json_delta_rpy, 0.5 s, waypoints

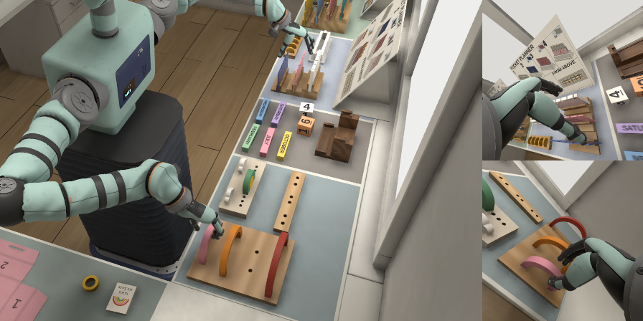R 437 -322 101, 0 0 -100, 100 0 0, 33, tips 12 16 104, 18 62 105, 4 62 105. L 489 319 197, 0 0 -100, -85 -52 0, 81, tips 13 10 103, 18 -89 104, 3 -90 105. Base. Camera 710 -839 1016, -22 62 -75, 95 32 -1

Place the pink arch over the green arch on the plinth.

{"right": {"position": {"x": -0.2, "y": 1.4, "z": -20.6}, "thumb": {"thumb_x": -0.2, "thumb_y": -0.2, "thumb_z": 0.0}, "index": {"index_x": 0.0, "index_y": -0.9, "index_z": 0.0}, "middle": {"middle_x": 0.0, "middle_y": -0.1, "middle_z": 0.0}}, "left": {"position": {"x": 0.1, "y": 0.0, "z": -0.1}, "rotation": {"roll": -0.1, "pitch": 0.0, "yaw": 0.0}}, "base": {"forward": 0.1, "left": 0.0, "turn_left": 0.0}}
